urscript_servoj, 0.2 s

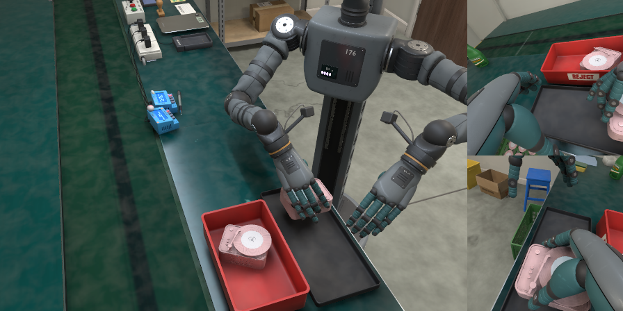R joints 54 14 -42 86 68 -78 16, 463 62 85, -34 33 -88, 73 68 -2, 83, tips 10 0 126, 26 98 127, 2 98 128, -15 130 111, -36 120 89. L joints 88 64 -82 100 -95 50 -147, 525 193 148, 4 -32 -94, -98 17 -10, 96, tips 10 11 123, 21 -116 118, 4 -115 124, -14 -116 119, -28 -114 95. Torso joints 611. Camera 1229 219 867, -67 -34 -66, -45 89 0
servoj([0.9406, 0.2529, -0.7305, 1.5054, 1.1899, -1.3685, 0.2707]) # right
rq_move(34) # right
set_thumb([0.010, 0.000, 0.126]) # right
set_index([0.026, 0.098, 0.127]) # right
set_middle([0.002, 0.098, 0.128]) # right
set_ring([-0.015, 0.130, 0.111]) # right
set_little([-0.036, 0.120, 0.089]) # right
servoj([1.5336, 1.1193, -1.4230, 1.7460, -1.6614, 0.8814, -2.5716]) # left
rq_move(0) # left
set_thumb([0.010, 0.011, 0.123]) # left
set_index([0.021, -0.116, 0.118]) # left
set_middle([0.004, -0.115, 0.124]) # left
set_ring([-0.014, -0.116, 0.119]) # left
set_little([-0.028, -0.114, 0.095]) # left
set_torso([0.611])

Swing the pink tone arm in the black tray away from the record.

servoj([0.9303, 0.2534, -0.7334, 1.4952, 1.1861, -1.3566, 0.2555]) # right
rq_move(74) # right
set_thumb([0.010, 0.024, 0.127]) # right
set_index([0.027, 0.088, 0.129]) # right
set_middle([0.001, 0.087, 0.128]) # right
set_ring([-0.015, 0.130, 0.110]) # right
set_little([-0.036, 0.121, 0.089]) # right
set_index([0.021, -0.115, 0.118]) # left
set_middle([0.003, -0.115, 0.124]) # left
set_ring([-0.014, -0.116, 0.118]) # left
